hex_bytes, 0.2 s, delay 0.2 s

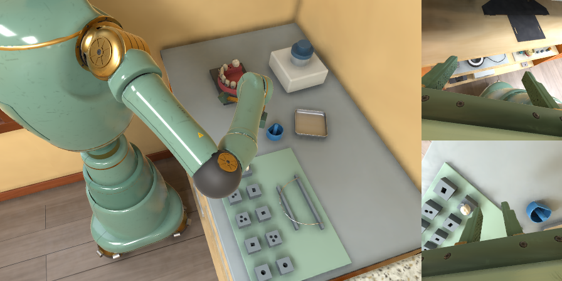R 106 795 547, 0 100 1, 28 -1 96, 33. L -253 983 859, 73 65 -19, -16 -11 -98, 110. Base. Camera 1787, 0 83 56, 100 1 0

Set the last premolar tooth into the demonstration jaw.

7EA6E184B8018026A9B3C800800800800800800000800800800
